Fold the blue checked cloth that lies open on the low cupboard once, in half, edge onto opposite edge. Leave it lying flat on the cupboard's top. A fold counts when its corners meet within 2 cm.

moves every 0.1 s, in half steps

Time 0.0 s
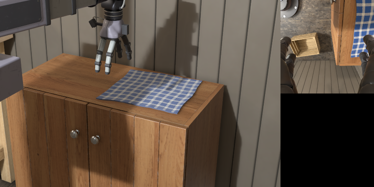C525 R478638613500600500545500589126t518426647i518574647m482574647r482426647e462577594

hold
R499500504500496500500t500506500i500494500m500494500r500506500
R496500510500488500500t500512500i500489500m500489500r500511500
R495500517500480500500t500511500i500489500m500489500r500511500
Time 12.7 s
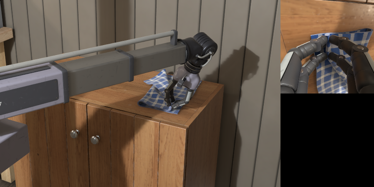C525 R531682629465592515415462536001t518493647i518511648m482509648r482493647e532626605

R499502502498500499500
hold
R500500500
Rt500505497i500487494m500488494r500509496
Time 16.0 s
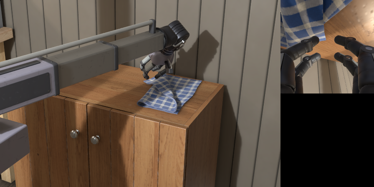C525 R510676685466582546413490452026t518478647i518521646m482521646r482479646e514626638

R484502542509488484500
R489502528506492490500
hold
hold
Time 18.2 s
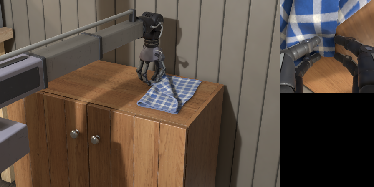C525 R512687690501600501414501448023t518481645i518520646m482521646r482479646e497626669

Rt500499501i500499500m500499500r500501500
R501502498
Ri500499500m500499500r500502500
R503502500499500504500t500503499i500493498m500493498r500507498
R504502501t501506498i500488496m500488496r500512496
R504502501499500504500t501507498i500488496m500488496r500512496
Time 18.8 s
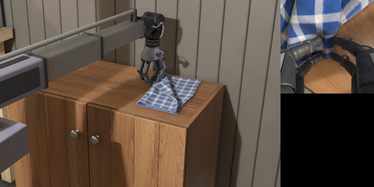C525 R513687690500600500414500448011t518485644i518512644m482513644r482488644e498626670

R504500501t500506499i500491497m500491497r500509497
R506500502t500504500
R506500502t500504500i500495499m500495499r500504499
R505500504t500504500i500495499r500505499
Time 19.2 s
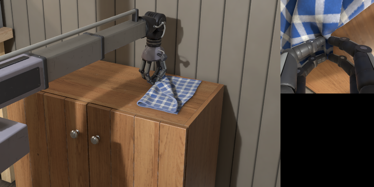C525 R513687691499600499414499448003t518490644i518509643m482509643r482491643e499626671

R505502504i500494499m500494499r500506499
R506502502t500503499i500493498m500494498r500507498
R506500502t500503500i500492498m500493498r500507498
R506500502i500492497m500492497
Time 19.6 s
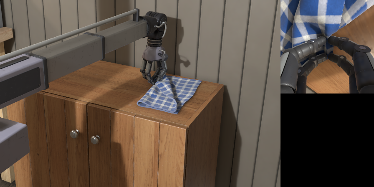C525 R514687691499600499414499448001t518491644i518509644m482509644r482492644e500626671

Rt500504499r500507497
R502500501505500507500i500491497m500491497r500508497
R503500500511500515500
R506498500516500522500t500504499
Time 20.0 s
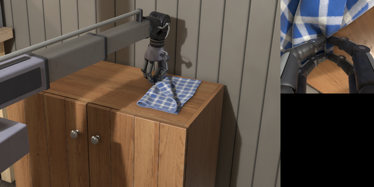C525 R515687691493600504414496448001t519492644i518509645m482508645r482491645e503626670

R506492500519500527500i500490496r500509497
R508486499520502531500t500504499
R511480499522502533500
R517476499522504533500t500505498m500490496r500510496
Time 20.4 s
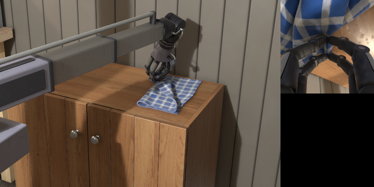C525 R516683691471594518416484448001t519492645i518508645m482508645r482492645e516626662

R523472499520504531500i500490496
R531468498516506533500
R535466499512510532500
R540466500508516531500i500490495
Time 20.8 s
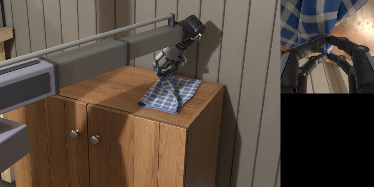C525 R522676692452582531418471451001t518492645i518508645m482508645r482492645e532626655

R540468500502520528500
R543476500496524526500
R543486500489526519500
R540492500484526515500
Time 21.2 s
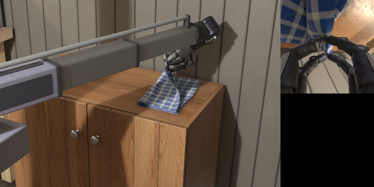C525 R530672692445575537417456466000t518492645i518508645m482508645r482492645e546626652

R538496502482526514500
R540500500481526513500i500490496
R541502502481528513500
R541502502480528514500
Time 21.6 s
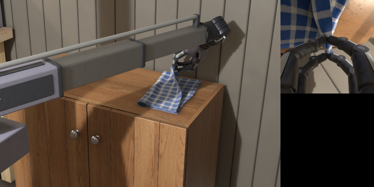C525 R539671692445575537418444490000t518492645i518508645m482508645r482492645e554625652

R541502502480528514500
R544508501479526508500
R544516501477524499500t500506498
R544526501475520489500
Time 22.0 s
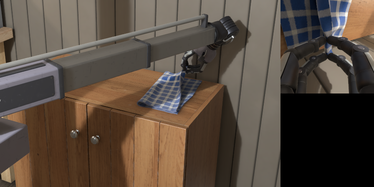C525 R550674692449579535421441518000t518491645i518507645m482508645r482492645e562626654

R541534502476514482500
R534534503477510477500m500490496r500510496
R523530504480506477500i500490496
R511522502485504481500
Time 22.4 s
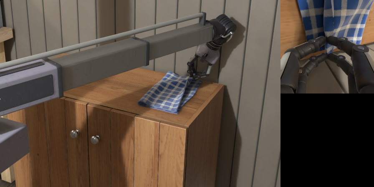C525 R557681692464590524415458532000t518491645i518507645m482508645r482492645e561626660

R506514500492502488500t500507497
R503508500495500493500i500490495r500511495
hold
hold
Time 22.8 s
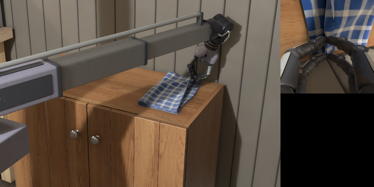C525 R557683692468592521414463534000t518491645i518507645m482507645r482492645e558626662

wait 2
Rt500506498i500491496r500510496
Rt500501499i500497498m500497498r500503498
Rt500493500i500508500m500508500r500493500
Rt500488501i500514501m500513501r500487501
Rt501488502i500515502m500514502r500487502
Rt500493501i500509501m500509501r500492501
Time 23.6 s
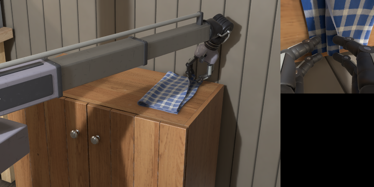C525 R557683692468592521414463534024t518480647i518519646m482519646r482481646e558626662

hold
Rm500501500
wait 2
Rm500499500
hold
R500494500e498494499
R500482500e498482499
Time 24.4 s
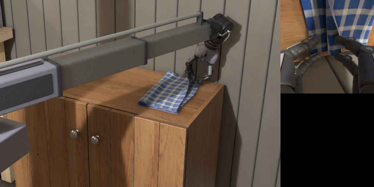C525 R557682692468592521414463534026t518479647i518521646m482521646r482479646e558625662

R500468500e498468499
R500456500e503460497
R500444500e504456495
R500442500e505456494
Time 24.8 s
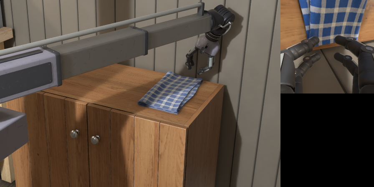C525 R557672692467592522414461533026t518479647i518521646m482521646r482479646e559617662

R500444500e503456497
R500446500e501456498
R500448500e500458497
R500446500e501456498
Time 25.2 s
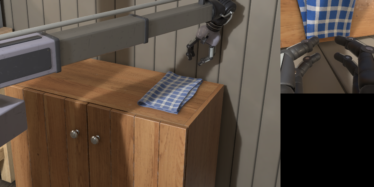C525 R557664692467592522414461533026t518479647i518521646m482521646r482479646e559607662

R500446500e501456498
R500448500e498456499
R500458500e496456502
R500472500e495468503
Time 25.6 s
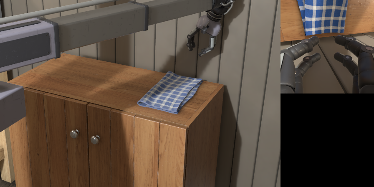C525 R557653692468592521414463534026t518479647i518521646m482521646r482479646e558597662

R500490500
hold
hold
hold
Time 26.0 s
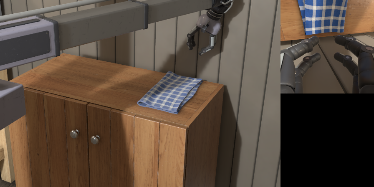C525 R557653692468592521414463534026t518479647i518521646m482521646r482479646e558596662

hold
hold
hold
hold
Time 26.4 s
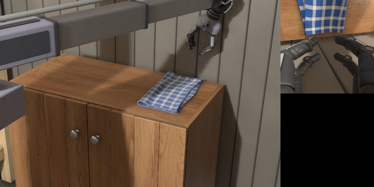C525 R557653692468592521414463534026t518479647i518521646m482521646r482479646e558596662

hold
hold
hold
hold
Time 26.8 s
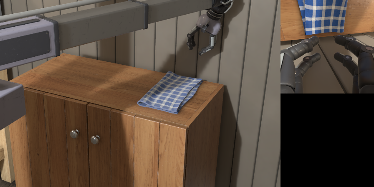C525 R557653692468592521414463534026t518479647i518521646m482521646r482479646e558596662

done
